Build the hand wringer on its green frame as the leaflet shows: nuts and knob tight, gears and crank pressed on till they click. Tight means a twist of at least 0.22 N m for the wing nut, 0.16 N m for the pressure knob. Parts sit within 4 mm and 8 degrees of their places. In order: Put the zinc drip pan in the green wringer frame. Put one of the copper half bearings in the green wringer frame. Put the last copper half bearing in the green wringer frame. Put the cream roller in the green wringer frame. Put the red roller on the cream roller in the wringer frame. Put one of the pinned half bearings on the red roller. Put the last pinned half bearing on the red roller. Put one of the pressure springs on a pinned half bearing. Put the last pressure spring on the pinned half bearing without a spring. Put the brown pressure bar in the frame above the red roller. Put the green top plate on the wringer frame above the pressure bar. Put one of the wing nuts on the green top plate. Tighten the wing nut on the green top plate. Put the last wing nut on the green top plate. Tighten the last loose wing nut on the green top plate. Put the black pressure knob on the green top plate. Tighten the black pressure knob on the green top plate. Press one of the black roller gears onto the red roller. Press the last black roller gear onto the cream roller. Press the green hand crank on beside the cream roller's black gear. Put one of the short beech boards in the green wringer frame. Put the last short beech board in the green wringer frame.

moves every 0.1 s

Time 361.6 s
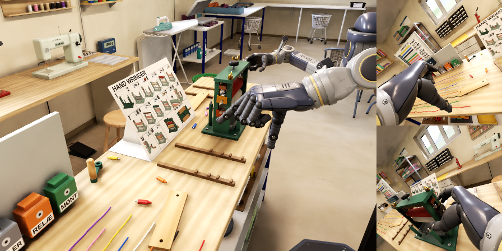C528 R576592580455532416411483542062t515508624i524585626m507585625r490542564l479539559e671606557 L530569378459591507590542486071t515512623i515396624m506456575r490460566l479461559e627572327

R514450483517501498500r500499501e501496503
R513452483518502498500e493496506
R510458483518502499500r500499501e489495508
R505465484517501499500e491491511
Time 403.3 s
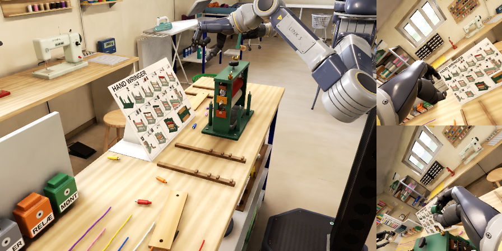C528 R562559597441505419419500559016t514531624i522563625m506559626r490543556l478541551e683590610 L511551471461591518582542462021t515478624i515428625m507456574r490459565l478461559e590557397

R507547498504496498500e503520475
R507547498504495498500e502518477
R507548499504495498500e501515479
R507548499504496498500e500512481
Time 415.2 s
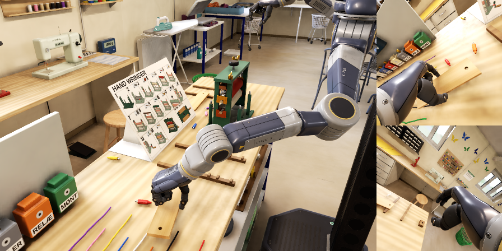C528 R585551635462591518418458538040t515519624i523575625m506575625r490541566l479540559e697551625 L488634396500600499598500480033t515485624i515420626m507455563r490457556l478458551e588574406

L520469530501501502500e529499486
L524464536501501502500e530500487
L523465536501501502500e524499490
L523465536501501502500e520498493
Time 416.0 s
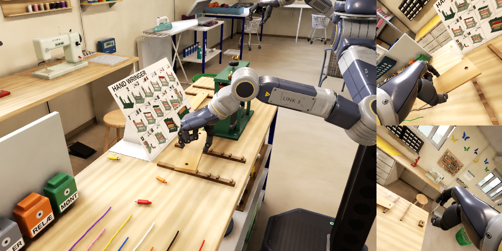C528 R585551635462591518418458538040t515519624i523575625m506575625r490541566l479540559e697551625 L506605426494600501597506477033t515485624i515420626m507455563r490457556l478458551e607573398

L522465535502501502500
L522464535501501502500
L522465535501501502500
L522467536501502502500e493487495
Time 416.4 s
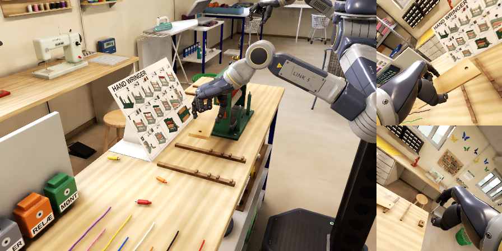C528 R586551635462591518418458538040t515519624i523575625m506575625r490541566l479540559e697551625 L515589442490599503596510476033t515485624i515420626m507455563r490457556l478458551e608570397

L523468536501502502500e490485495
L524472538502501502500e486488498
L526477541502501502500e483490500
L527484542501502503500e481491502
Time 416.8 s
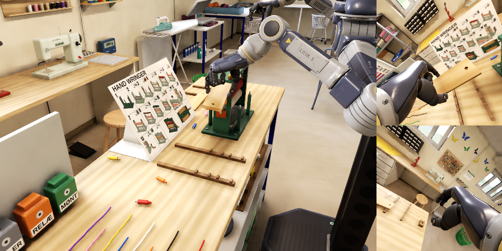C528 R586551635462591518418458538040t515519624i523575625m506575625r490541566l479540559e697551625 L525577460487599504596514474033t515485624i515420626m507455563r490457556l478458551e602564395

L527490544501502503500e476494505
L528495545502502503500e472495508
L528498545502502503500e466494512
L528499545501502503500e456492517
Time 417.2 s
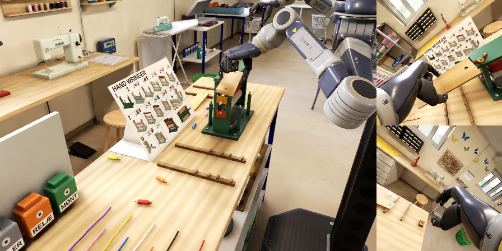C528 R586551635462591518418458538040t515519624i523575625m506575625r490541566l479540559e697551625 L537574480482598507594520472033t515485624i515420626m507455563r490457556l478458551e590561399

L528499545501502503500e448489525
L528499545502502503500e443487538
L529500545502502504500e441486550
L529500545501502504500e441482565
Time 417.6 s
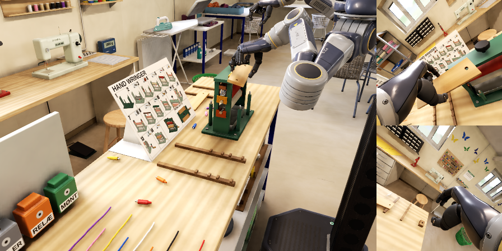C528 R585551635462591518418458538040t515519624i523575625m506575625r490541566l479540559e697551625 L549574500476597509592525469033t515485624i515420626m507455563r490457556l478458551e565556415

L529499545501502503500e446468573
L529500545502502503500e458454579
L529503544502502504500e470453584
L528513541502503504500e486460581
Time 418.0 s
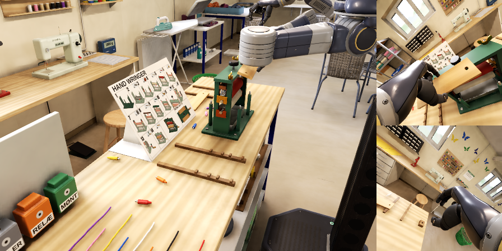C528 R585551636462591518418458538040t515519624i523575625m506575625r490541566l479540559e697551625 L561575520471595512589532467033t515485624i515420626m507455563r490457556l478458551e546538450

L525524536502503504500e498469574
L517536524502502504500e504480560
L509546512502502504500e506504543
L504550503502503504500e504522528
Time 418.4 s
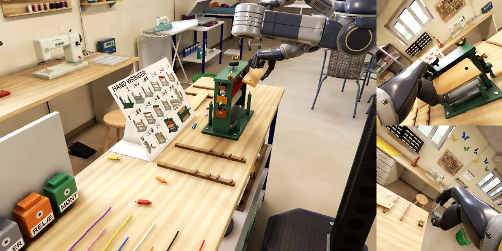C528 R586551636462591517418458538040t515519624i523575625m506575625r490541566l479540559e697551625 L568590533464592515585539465033t515486624i515420626m507455563r490457556l478458551e546531477

L500549499501502503500e502528518
L494539501501501502500e501525504
L490528504
L490515503500501500500
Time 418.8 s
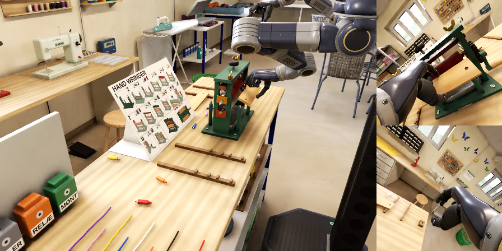C528 R586551635462591517418458538040t515519624i523575625m506575625r490541566l479540559e697551625 L565608534461591517583542464033t515486624i515420626m507455563r490457556l478458551e546542481

L493507501
L497502500
hold
hold
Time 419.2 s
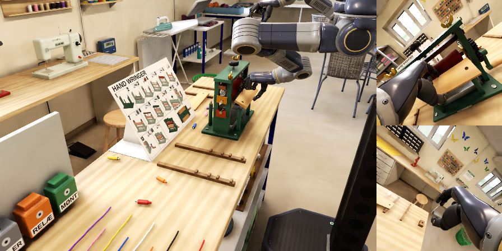C528 R586551636462591517418458538040t515519624i523575625m506575625r490541566l479540559e697551625 L563610535462591517583542463033t515486624i515420626m507455563r490457556l478458551e546542480

hold
hold
L500499498
L500499497
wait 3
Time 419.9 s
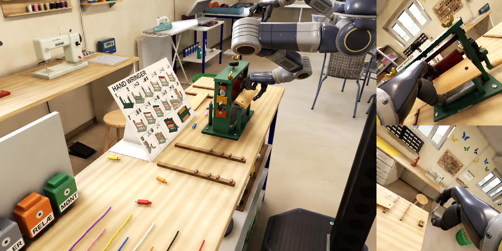C528 R586551636462591517418458538040t515519624i523575625m506575625r490541566l479540559e697551625 L563610534462591517583542463033t515486624i515420626m507455563r490457556l478458551e546542479

L499503500
L497506500500500499500
L498506499
L499504499500500499500
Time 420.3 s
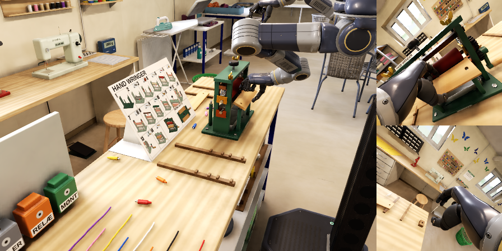C528 R586551636462591517418458538040t515519624i523575625m506575625r490541566l479540559e697551625 L562612535462591517583541463033t515486624i515420626m507455563r490457556l478458551e546542479

L500503499
L500503499
hold
hold
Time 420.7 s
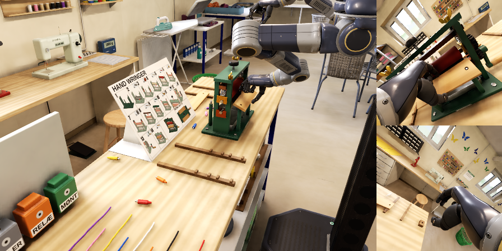C528 R586551636462591517418458538040t515519624i523575625m506575625r490541566l479540559e697551625 L562614535463591517584541463033t515486624i515420626m507455563r490457556l478458551e546543478

hold
L501500498t501490499i501511499
L502500498t500497500i500504500
L503500498t500501500i500499500
Lt500502500i500498500
L503498497t500504500i500498500
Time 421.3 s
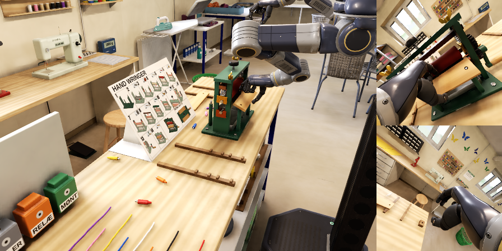C528 R586551636462591517418458538040t515519624i523575625m506575625r490541566l479540559e697551625 L562614535463591517584541463035t515486624i515417626m507455563r490457556l478458551e546544479

L504496497t500504500i500498500e500495503
L504495497e500496502
L505495497e500500500
L505497497t500501500i500501500m500501503r500501502l500501502e501501502
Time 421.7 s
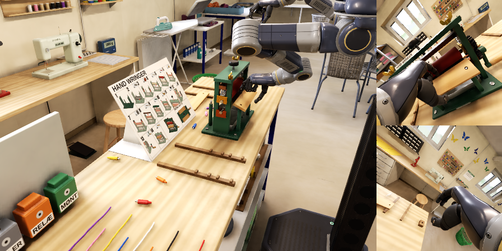C528 R586551636462591517418458538040t515519624i523575625m506575625r490541566l479540559e697551625 L564612534463591517584541463040t515490624i515415626m507455563r490457556l478458551e546543479

L505500497m500501506r500501504l500501503
L503504498r500503505l501502506
L501506498m500500506r500501506l501501504
L500507498m500500505
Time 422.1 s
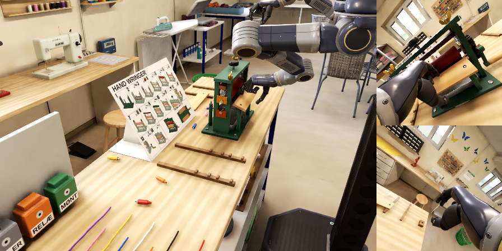C528 R586551636462591517418458538040t515519624i523575625m506575625r490541566l479540559e697551625 L565613533463591517584541463040t515491624i515415626m507456569r490460561l478460556e547544480

L501506498m499500505r500499503l500500502
L502500498r500500502
L503495498m500500501r500500502l500500502
hold
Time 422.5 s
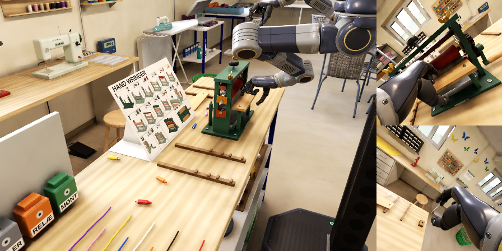C528 R586551636462591517418458538040t515519624i523575625m506575625r490541566l479540559e697551625 L566614533463591517584541463040t515491624i515415626m506456574r490460565l478460558e547545481

Lr500500501
hold
Ll501501501
hold
Rt500497501i500504501m500496498
Rt500487502i498515502m499483488
Rt500477500i495524500m499471468
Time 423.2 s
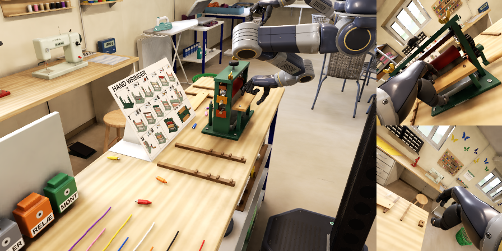C528 R586551636462591517418458538044t515515625i523581627m506568621r490541566l479540559e697551625 L566614533463591517584541463040t515491624i515415626m506456574r490460566l479461560e547545481

Rt500474498i495525497m500476459
Rt500481497i494516496m501488465
Ri496507498m501498485
Rm501499494
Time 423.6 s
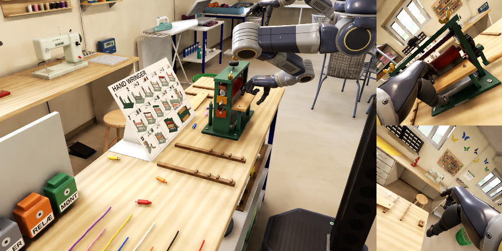C528 R586551636462591517418458538071t515489623i516606624m506544578r490541566l479540559e697551625 L566614533463591517584541463040t515491624i515415626m506456574r490460566l479461560e547545481

Rm500500496
hold
R498502497t500509501i500496501m500500498 L502498498
R486515491499499498500t500516502i500489502 L510489495
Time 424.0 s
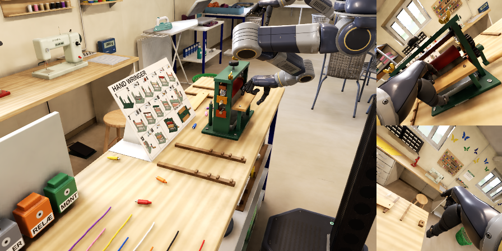C528 R585552635462591517418458538069t515490623i515604624m506544574r490541566l479540559e697551625 L566613533463591517584541463040t515491624i515415626m506456574r490460566l479461560e547545481

R472528485497499496500t500515501i500489501 L516478491e501495506
R465534482495499495500t500505501i500491501 L510467489e498486497
R464535482495499495500t500507500i500491501m500500499 L500458489e495475486
R465535482496499496500t500503500i500498500m500500501 L494454488e496468476
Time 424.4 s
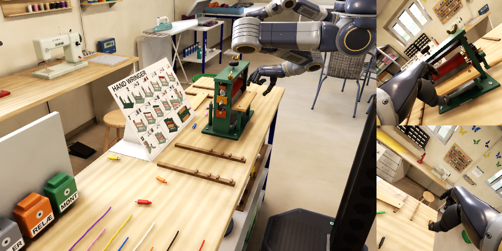C528 R571566629468594511414467539049t515503625i515591626m506544574r490541566l479540559e682554630 L570600529463591517584541463040t515491624i515415626m506456574r490460566l479461560e546539479

R466534481496499496500t500502499i500498499m500500501 L492452488e497463469
R466534481496499496500t500500499 L491451488e502450465
R466535481496499496500t500503500i500497500m500500499 L491452489e507450460
R466534482496500496500t501517499i501484500m500500497r500500498l500500499 L491452489e509466452
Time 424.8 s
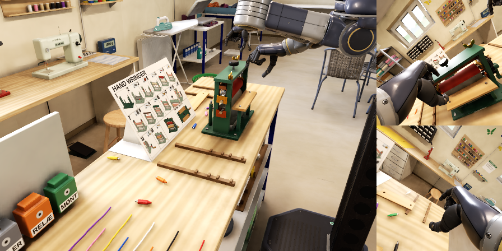C528 R556582621475597504412475540044t515507624i515588625m506544575r490541566l479540559e666558631 L566578524463591517584541463040t515491624i515415626m506456574r490460566l479461560e547520464

R466534482496500496500t500499500i500499500m500500499r500500501l500499501 L490453489e506493449
R465535482496499496500t500495500m500500501 L486454486e506513447
R465535482496499496500r500500501 L481458481e508526446
R465535482496499496500 L475466475500500501500e515528440
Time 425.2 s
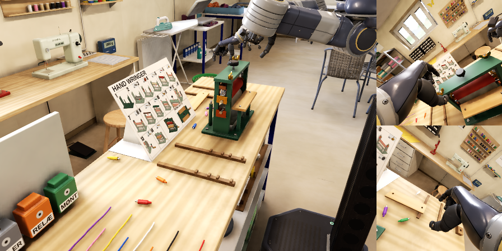C528 R540599613482598497410484540043t515507624i515587625m506544574r490540566l479539560e648563628 L559558518463591517584541463040t515491624i515415626m506456574r490460566l479461560e550522441

R466535483496499497500 L470475470
R466535483495499497500 L467485466
R466534483495499496500 L466493465
R466533483496499496500e461503478 L465497464e540547455
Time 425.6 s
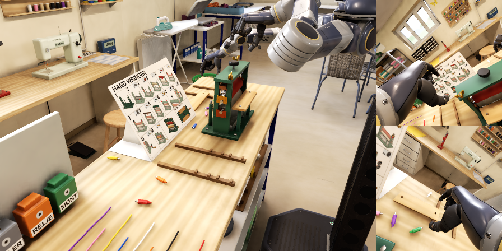C528 R525615605489599489408494539044t515506624i515587625m506544574r490540566l479539560e631567621 L545551504463591517583541463040t515491624i515415626m506456574r490460566l479461560e564537413

R468531485496500497500e464502477 L465499464e540544466
R478522491497500498500 L465500465e538535474
R488512495 L465500465500500501500e534527481
R494505498 L466499466e527522488
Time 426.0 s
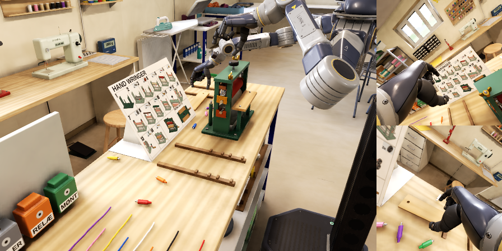C528 R514626599493599485408499539044t515506624i515587625m506544574r490540566l479539560e620568613 L528551488463591517583541463040t515491624i515415626m506456574r490460566l479461560e581552401

R497504498499500500500 L467499466e522518491
R497503499 L466499465500500501500e517513495
R498503499 L467500467e511510497
R499503500 L480500480
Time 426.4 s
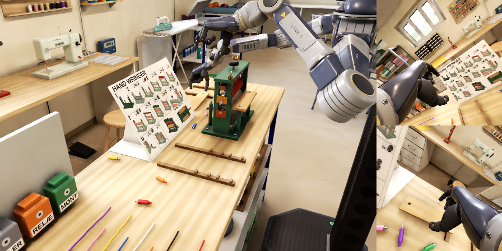C528 R512627599493599484408500539044t515506624i515587625m506544574r490540566l479539560e618568611 L513551473462591517583542463040t515491624i515415626m506456574r490460566l479461560e589559398

R500503500
R501501500
hold
hold
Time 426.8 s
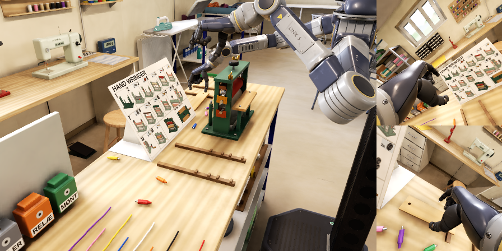C528 R512628599493599484408500539044t515506624i515587625m506544574r490540566l479539560e617569611 L511551471462591517583542463040t515491624i515415626m506456574r490460566l479461560e589559398

hold
hold
hold
L502499502
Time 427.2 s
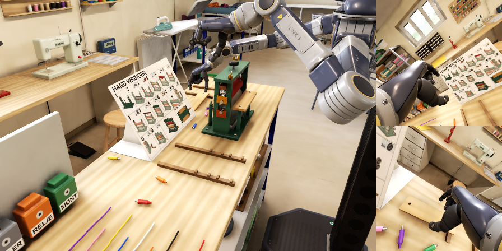C528 R512628598493599484408500539044t515506624i515587625m506544574r490540566l479539560e617569611 L511551471462591517583542463040t515491624i515415626m506456574r490460566l479461560e589559398

hold
L502499502
hold
hold
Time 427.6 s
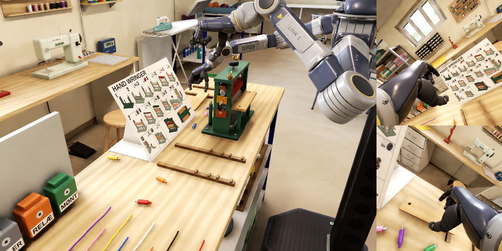C528 R512628598493599484408500539044t515506624i515587625m506544574r490540566l479539560e617569611 L511551472462591517583542463040t515491624i515415626m506456574r490460566l479461560e589559398

hold
R501514501499500500500
R501528501
R501529501
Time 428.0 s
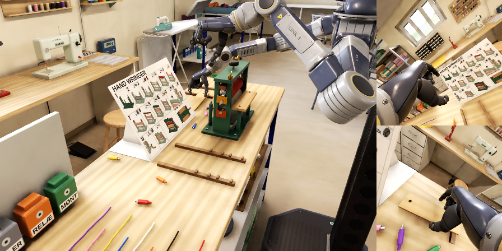C528 R512636599494598483408501539044t515506624i515587625m506544574r490540566l479539560e617571608 L511551472462591517583542463040t515491624i515415626m506456574r490460566l479461560e589559398

R501523501
R502516500
R502510500500501500500
R501504500
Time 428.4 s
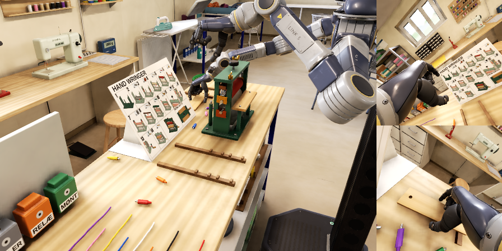C528 R512643599494598483408501539044t515506624i515587625m506544574r490540566l479539560e616574605 L511551472462591517583542463040t515491624i515415626m506456574r490460566l479461560e589559398

hold
hold
Rt500504500i500495500
Rt500512500i500487500
hold
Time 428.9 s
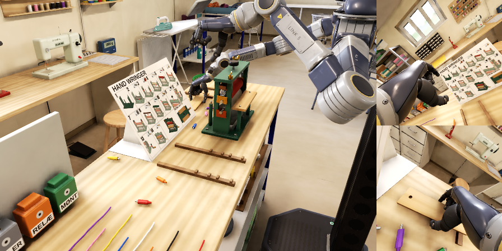C528 R512643599494598483408501540035t515512625i515580625m506544574r490540566l479539560e616575605 L511551472462591517583542463040t515491624i515415626m506456574r490460566l479461560e589559398

Rt500509500i500495500
Rt500502500m500500499l500501499
Rt500507499i500491499m500500497r500500497l500501498
Rt501511498i501486498l501500497
Rm500500497r500500497l501500497
Rt501514498i502486498m500500497r500500497
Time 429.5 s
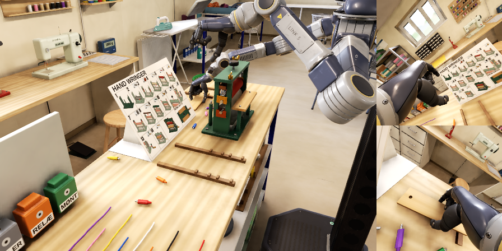C528 R512643599494598483408501539034t515512624i515578625m506544571r490540563l479539557e616575605 L511551472462591517583542463040t515491624i515415626m506456574r490460566l479461560e589559398

Rm500500497r500500497l501500498
R502499500m500500497r500500497l500500498
Ri501486498m500500497r500500497l500500498
hold
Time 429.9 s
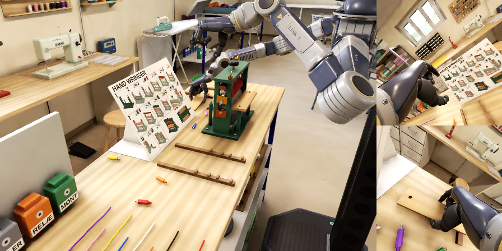C528 R512643599494598483408501540033t515513624i516578625m506544567r490540559l479539554e616575605 L511551472462591517583542463040t515491624i515415626m506456574r490460566l479461560e589559398

Rm500500497r500501497l500501498
hold
R501498500
R501491500m500501498r499501499l500501499
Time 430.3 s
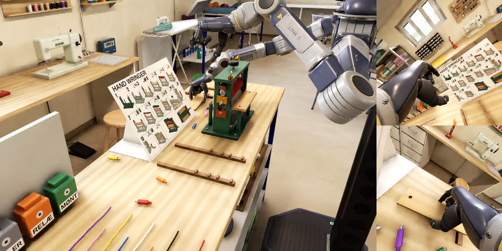C528 R512643599494598483408501539033t515513624i515578625m506544564r490541557l479540552e616575605 L511551472462591517583542463040t515491624i515415626m506456574r490460566l479461560e589559398

R501483500e500491506
R502475501e501488509
R502471500r500501499l500501499e501488509
R502480500
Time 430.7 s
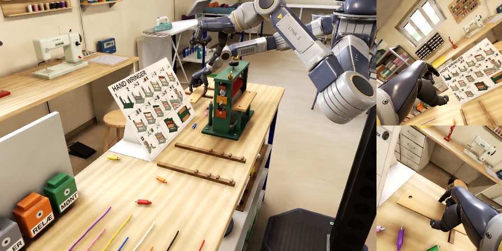C528 R512632599493598484408500540034t515513624i515578625m506545563r490542556l478542551e617570609 L511551472462591517583542463040t515491624i515415626m506456574r490460566l479461560e589559398

R502493500
R501498501
hold
hold
hold
